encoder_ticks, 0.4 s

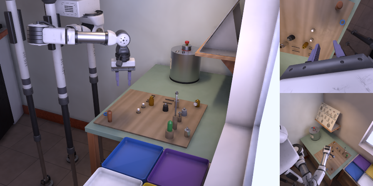R joints 101 101 -86 139 -80 84 98, 511 -161 163, 0 0 -100, -87 -49 0, 44. Torso joints 665. Base. Camera 1095 -1257 741, -37 81 -46, 91 41 0
3202,3197,1067,3631,1139,3004,3162,44,665,0,0,2048

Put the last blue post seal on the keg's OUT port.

3324,3148,937,3637,1008,2958,3035,44,666,0,0,2048
